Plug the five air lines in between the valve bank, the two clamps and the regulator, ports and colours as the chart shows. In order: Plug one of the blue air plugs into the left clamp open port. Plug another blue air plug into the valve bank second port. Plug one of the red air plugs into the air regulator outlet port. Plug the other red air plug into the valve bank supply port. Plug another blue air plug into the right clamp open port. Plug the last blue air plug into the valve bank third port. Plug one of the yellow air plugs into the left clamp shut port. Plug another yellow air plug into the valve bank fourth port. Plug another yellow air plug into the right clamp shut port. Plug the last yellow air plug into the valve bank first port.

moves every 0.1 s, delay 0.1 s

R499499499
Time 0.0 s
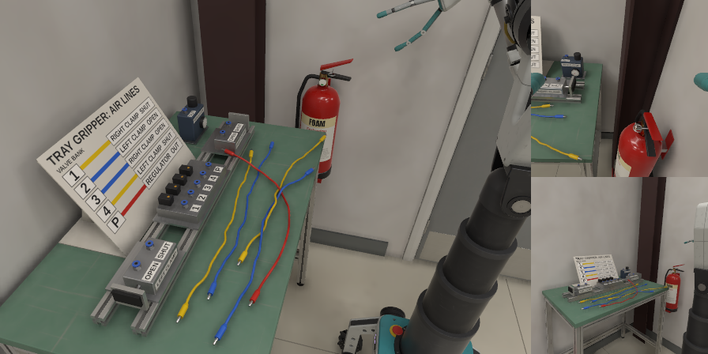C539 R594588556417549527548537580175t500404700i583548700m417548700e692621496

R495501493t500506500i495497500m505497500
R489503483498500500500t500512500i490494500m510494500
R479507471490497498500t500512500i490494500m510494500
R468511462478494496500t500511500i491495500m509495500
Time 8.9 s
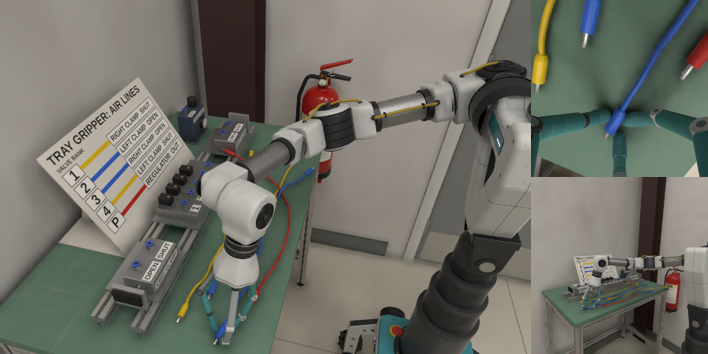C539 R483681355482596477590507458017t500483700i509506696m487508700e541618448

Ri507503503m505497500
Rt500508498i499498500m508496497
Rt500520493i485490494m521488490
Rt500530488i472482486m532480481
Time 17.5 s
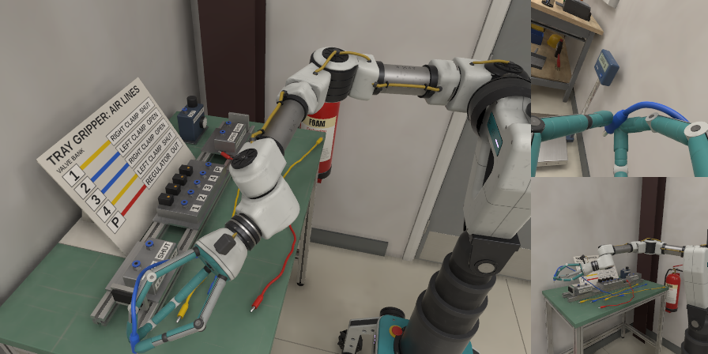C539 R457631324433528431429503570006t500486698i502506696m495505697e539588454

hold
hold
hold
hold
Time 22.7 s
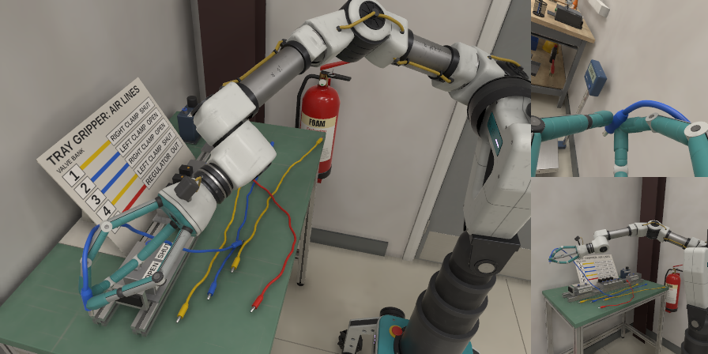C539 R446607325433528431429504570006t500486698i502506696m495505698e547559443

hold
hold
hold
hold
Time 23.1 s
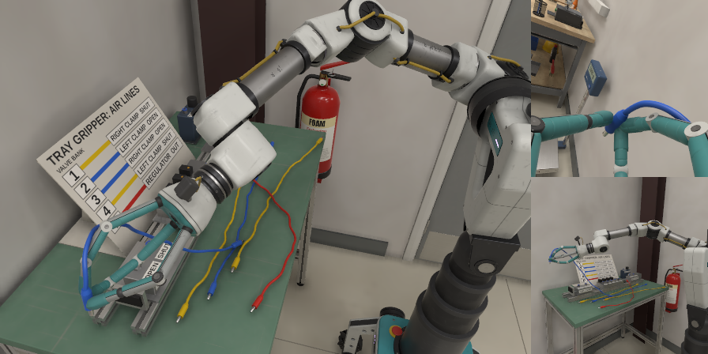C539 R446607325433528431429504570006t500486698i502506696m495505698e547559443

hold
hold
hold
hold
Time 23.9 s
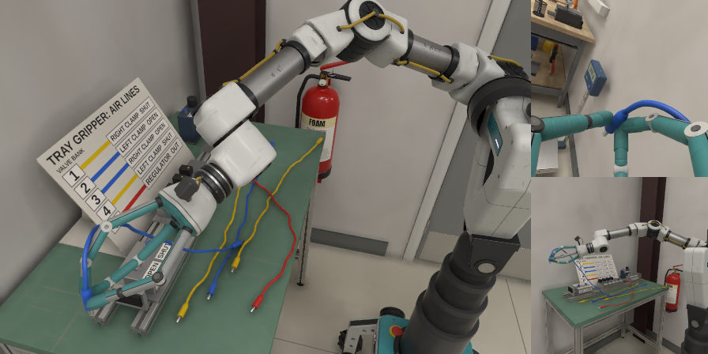C539 R446607325433528431429504570006t500486698i502506696m495505698e547559443

hold
hold
hold
hold
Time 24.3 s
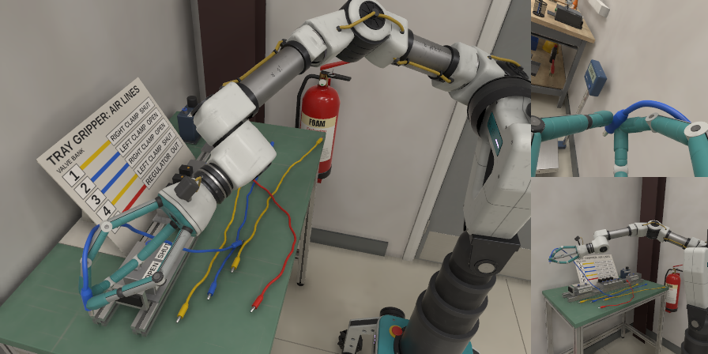C539 R446607325433528431429504570006t500486698i502506696m495505698e547559443

hold
hold
hold
hold
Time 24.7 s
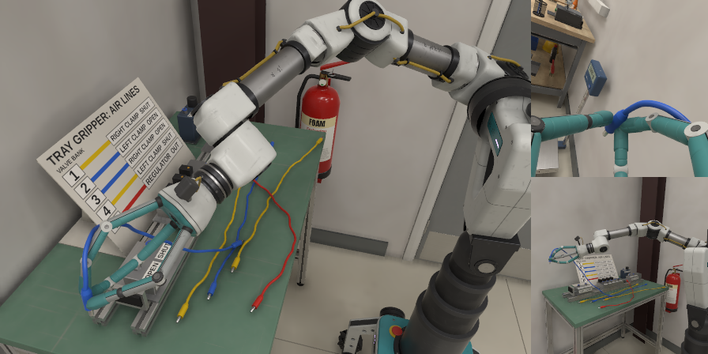C539 R446607325433528431429504570006t500486698i502506696m495505698e547559443

hold
hold
hold
hold
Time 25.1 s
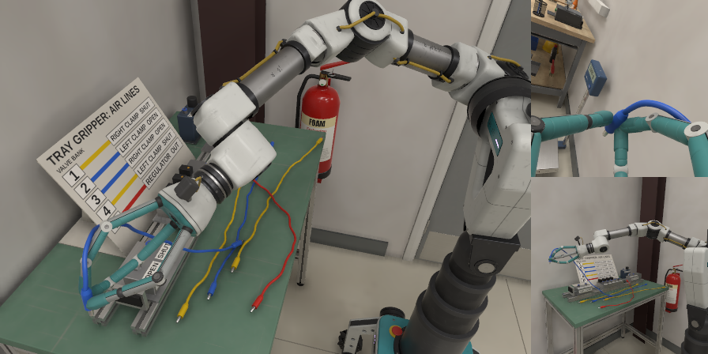C539 R446607325433528431429504570006t500486698i502506696m495505698e547559443

hold
hold
hold
hold
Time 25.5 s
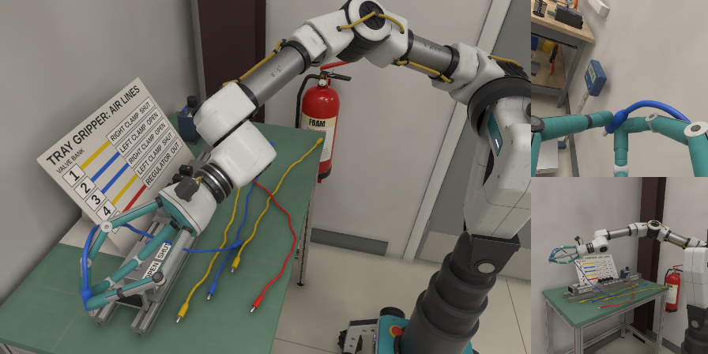C539 R446607325433528431429504570006t500486698i502506696m495505698e547559443

hold
hold
hold
hold
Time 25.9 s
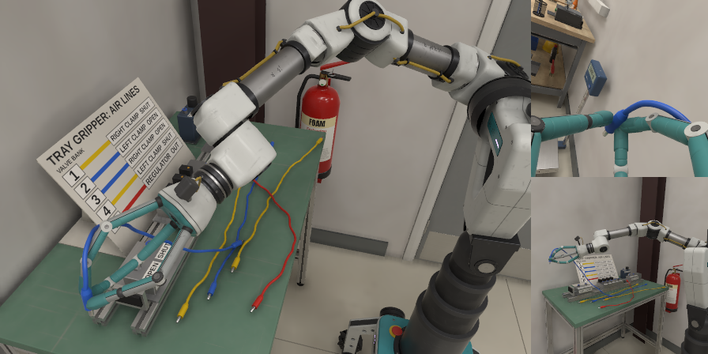C539 R446607325433528431429504570006t500486698i502506696m495505698e547559443

hold
hold
hold
hold
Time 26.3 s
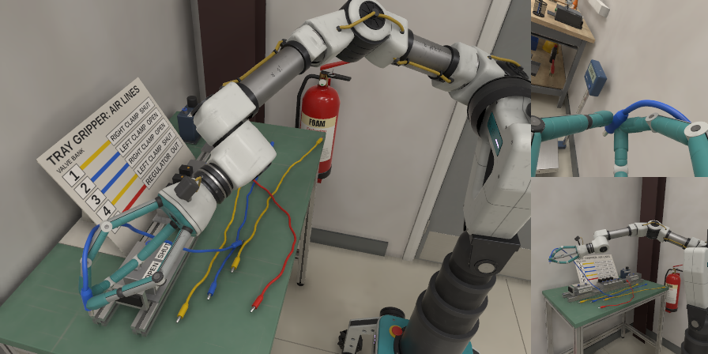C539 R446607325433528431429504570006t500486698i502506696m495505698e547559443

hold
hold
hold
R504495507500501499500e497503512
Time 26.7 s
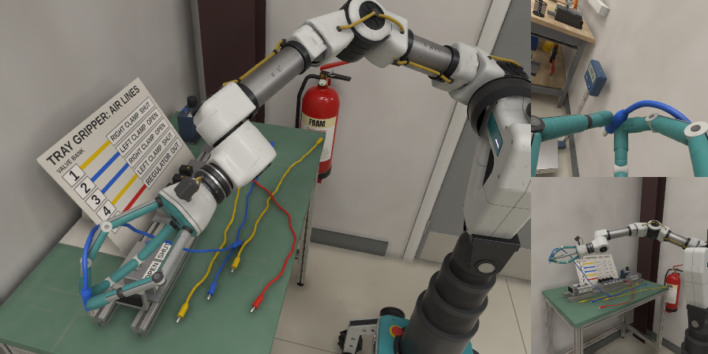C539 R446607325433528431429504570006t500486698i502506696m495505698e547559443

R506493514501503497500e496503521
R507499525501505495500e496504532
R507509533501506494500e496504533
R507523541501507493500
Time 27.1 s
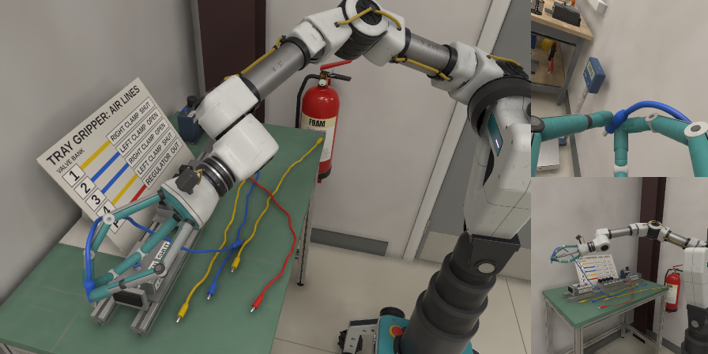C539 R447606329432531433431505572006t500486698i502506696m495505698e547560448

R506533547502509493500
R504541553503512494500
R501544556503516495500t500523491i482485490m523484487
R498546557503521497500t500526490i479483488m527482485
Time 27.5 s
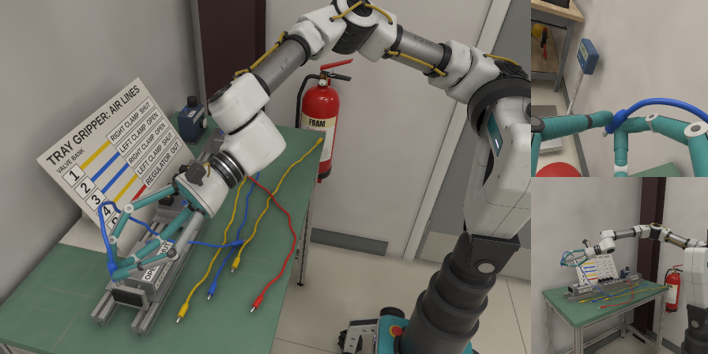C539 R448616344429537440438509578006t500486698i502506696m495505698e545562460

R494544556503526500500t500529488i475481485m530480482e493526516
R492543552503531504500t500531487i474480484m532480481e493523497
R490540547503534507500e492524481
R489542541502536509500e490531466
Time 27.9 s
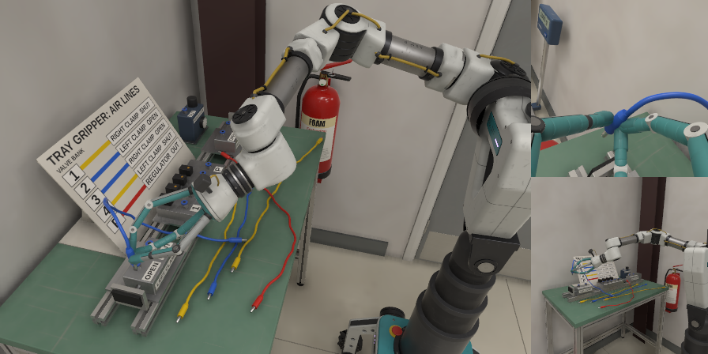C539 R445633367415539465465507593005t500487698i501506695m495505698e542572466

R486543537502536510500
R485540528502530509500
R484531519502522507500
R489519509501513504500
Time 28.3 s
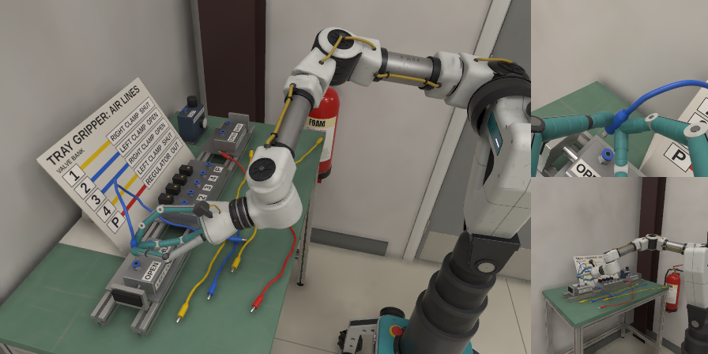C539 R440645380405532496497504600005t500487698i501506695m495505698e540581456

Rt500523491i482484490m524484487
R499503501t500521493i485486492m522485489
Rt500521492
Rm522485488
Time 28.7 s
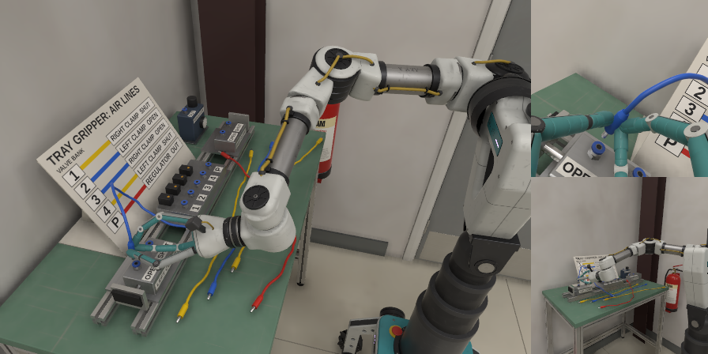C539 R437650383404529507508503600006t500487698i502506696m494505698e539586450

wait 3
R501498499
hold
hold
R502501498505500499500
R503503497510500497500
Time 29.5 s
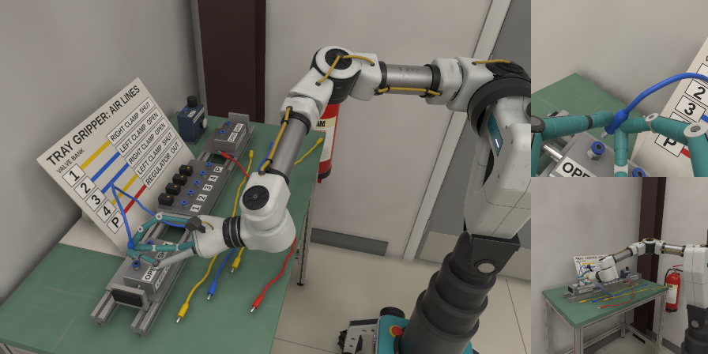C539 R437650383404529507508503600006t500487698i502506696m494505698e539586450

R503506496512500497500
R502506497510500497500
hold
R501502499
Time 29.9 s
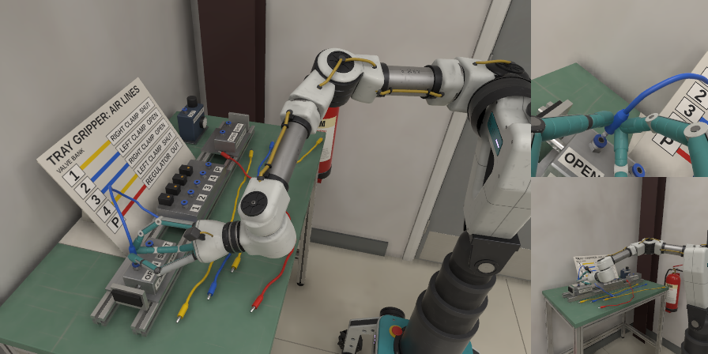C539 R438652382405531510508491599006t500487698i502506696m494505698e540586447

hold
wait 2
R501501500
R501502500501500500500
R501505500
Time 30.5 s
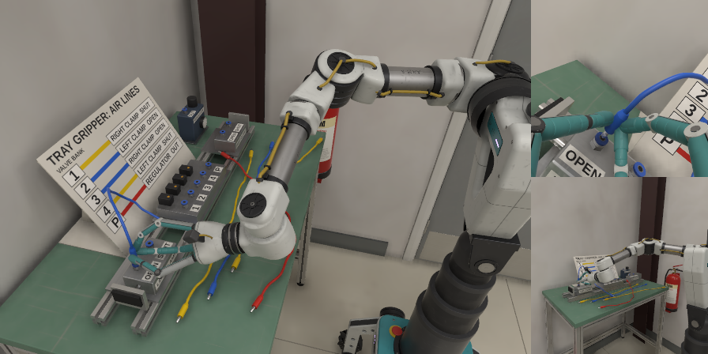C539 R438653382406531511508490599006t500487698i502506696m494505698e540586446

R501507500
R501509500
R501509500
R501508500t500523491i482484490m524484487
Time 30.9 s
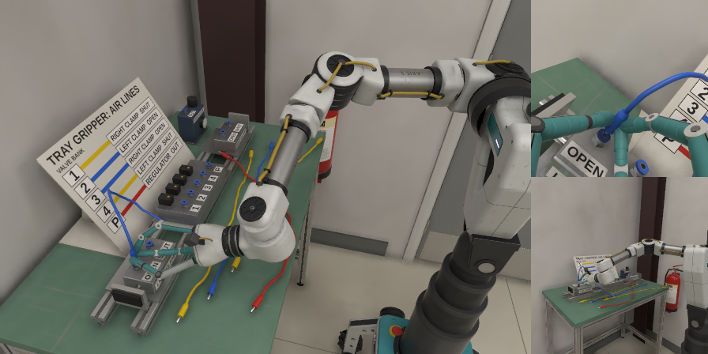C539 R437655383406531511508489599006t500487698i502506696m495505698e540588445

R501506500500500500500t500526490i479482488m527482485
Rt500529488i475480485m530480482
Rt500530487i474480484m532479481
hold
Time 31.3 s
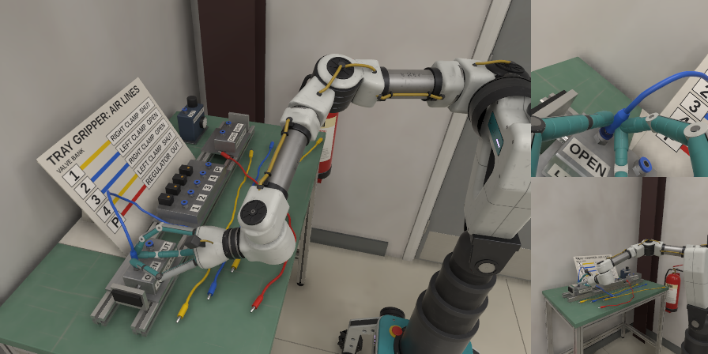C539 R437656383405530511508490599005t500487698i502506696m495505698e540589445

hold
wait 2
R501504499
R501505499
R501508500
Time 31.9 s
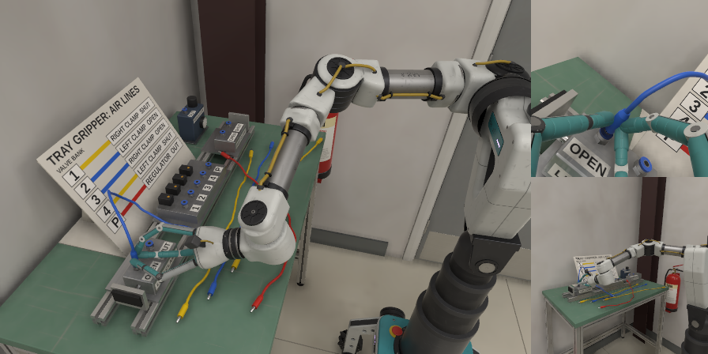C539 R437656382405530511508490599005t500487698i502506696m495505698e540589445

R501510500
R501511500
hold
R500510501
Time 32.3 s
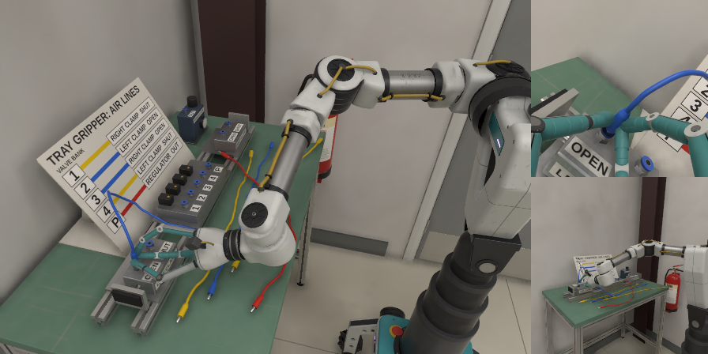C539 R438657382405530511508490599005t500487698i503506696m496505698e540590445

R500505500
R501501500
R501496499
R501494499
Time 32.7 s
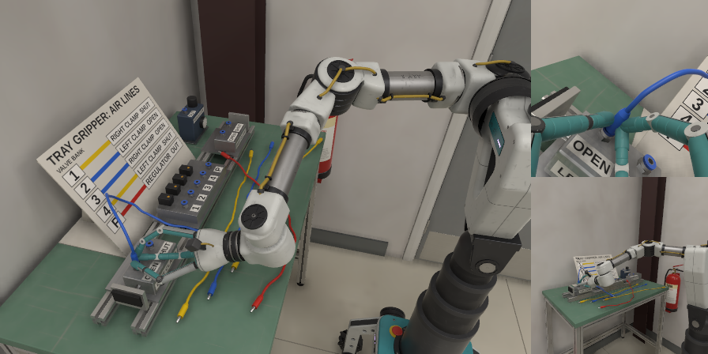C539 R437657382405530511508490599005t500487698i502506696m496505698e540590445

R501493499m531479480
R501495499t500526489i477481486m528481483
R501498499t500522492i483484490m523484487
Rt500525490i479482488m527482484
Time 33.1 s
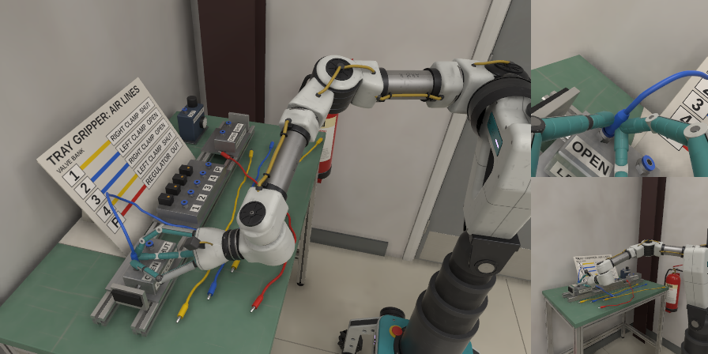C539 R437657382406531511508489599005t500487698i501506696m495505698e540589445

Rt500528488i476480485m531480481
Rt500530488i474479484m532479480
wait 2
Rt500515495i487489493m517489492
Rt500499500i500500501m501500500
Ri501500500m499500500
Rt500499500i502500500m499500500
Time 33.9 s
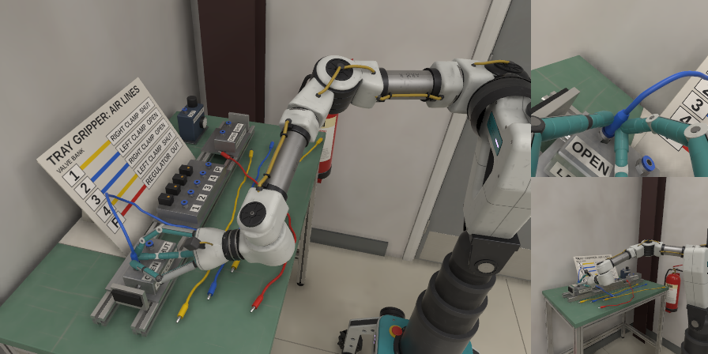C539 R437657382406531511508489599010t500485698i502508697m493507699e540589445

Rt500499499i502500499m499500499
Rt500498500i502500500
Rt500493500i511503502m491504500
Rt500493501i516503503m488505501
Rt500496501i518502503m490503501
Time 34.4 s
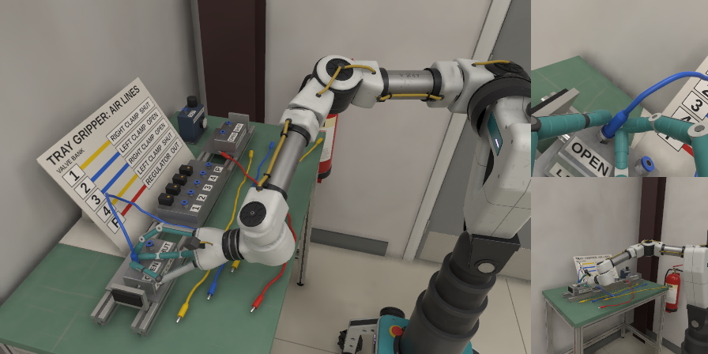C539 R437657382406531511508489599016t500482698i506510696m490508698e540589445

R501500500t500500501i508500502
R506499500i501500501m494501502
R516496499i497500500m493501501
R529492502501498496500m493501501
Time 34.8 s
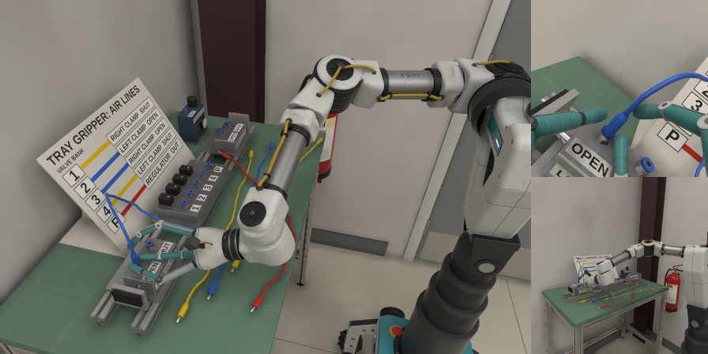C539 R437656382406531511508489599030t500478699i521511700m485511699e540589445

R541488509502495490500m494500501
R547486524504491481500
R550488538506488473500m502499500
R549493548506487468500
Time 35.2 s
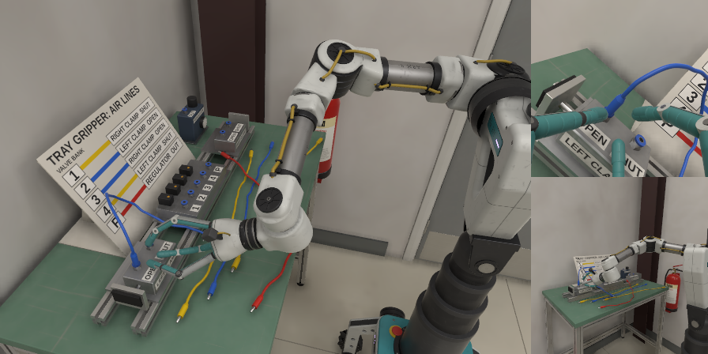C539 R451654386410542506500486599033t500479699i519511699m477511700e541577459

R547499552505488467500m503500499
R544506552503490466500
R541514550501494465500m501500500
R536518545499497463500
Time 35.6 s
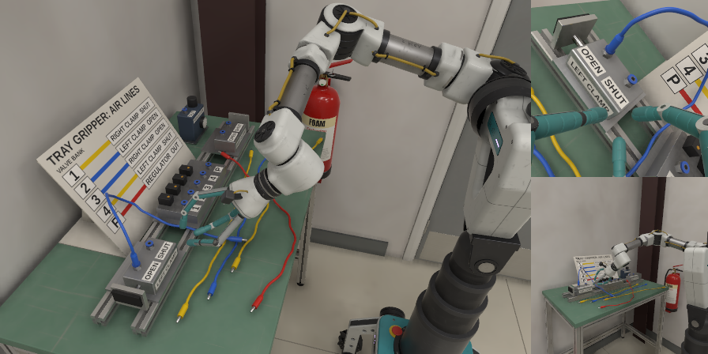C539 R465656400427568500484483597031t500479699i519511699m481511699e545571478

R530519539497499462500
R524517531496500460500
R519514523496499459500
R513512514496498462500
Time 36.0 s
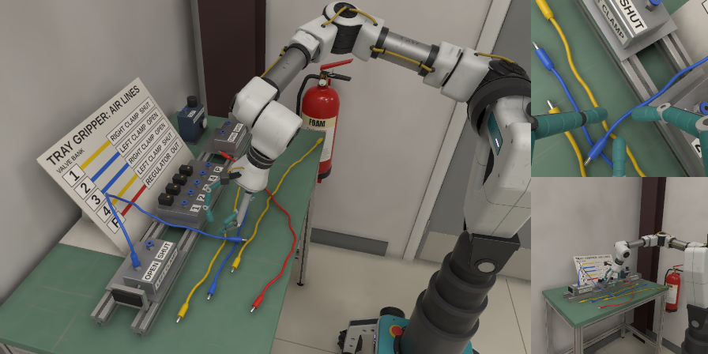C539 R479664415466594497476495597031t500479699i519511699m481511700e548578492

R509515508497498469500
R506514503498498478500
hold
hold
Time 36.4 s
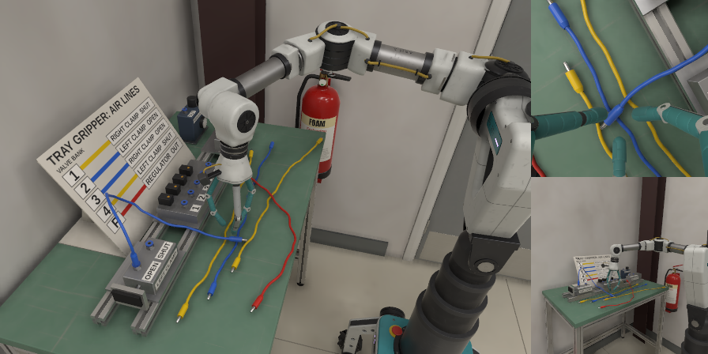C539 R484669418497600493474506597031t500479699i519511699m481511700e545585489

hold
R501500499
hold
hold
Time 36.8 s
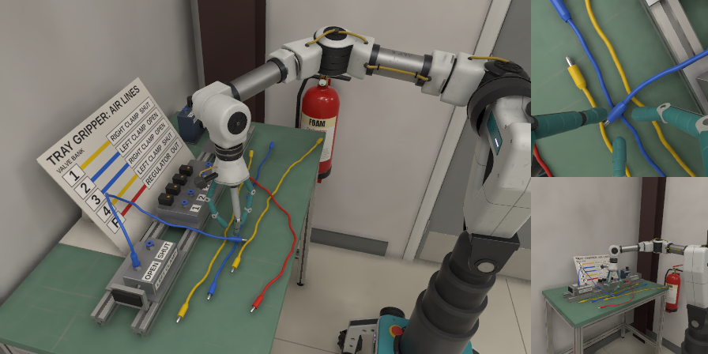C539 R484670419501600493474507596031t500479699i519511699m481511700e544587488

hold
R500501499500505498500m501500500
R500504498501510496500t500508498i490494497m511494497
R500508498501513495500t500502500i499499500m502499500
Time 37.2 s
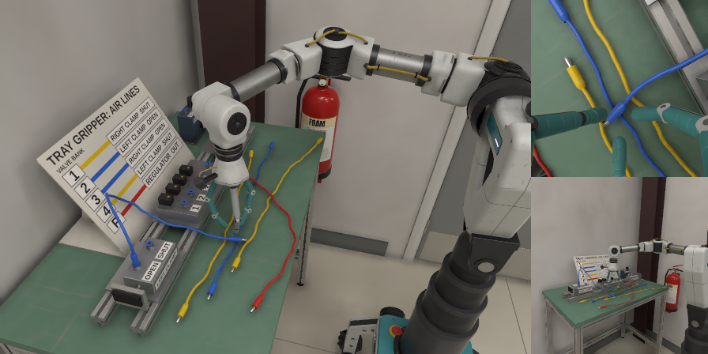C539 R484671419503600493478507597026t500481699i516510699m484509699e544588487

R500512497501512495500t500505499i495496499m506496498
R500514498501509496500t500513496i484491494m516491494
R500516498t500499501i501501501m498501501
R500514499i506504503
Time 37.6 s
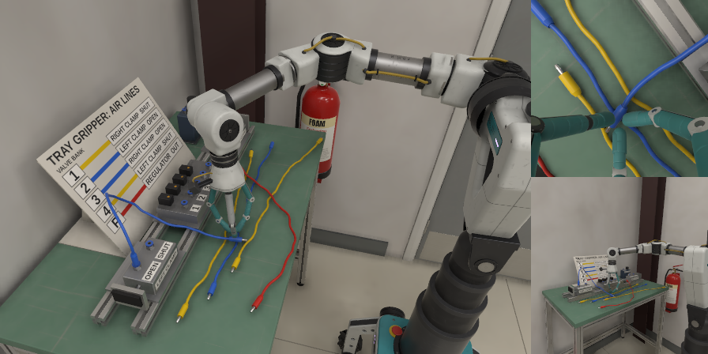C539 R484675418507600494490507599002t500491697i506503696m495503696e543591484

R501511498500501500500
R501507499
hold
hold
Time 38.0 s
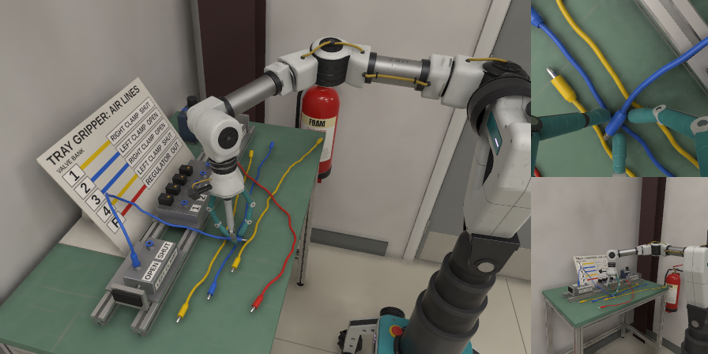C539 R484678418507600493491507599023t500482700i515509700m485509699e543592484

hold
hold
Rt500506500i495497500m504498500
hold
Rt500506500i495497500m504498500
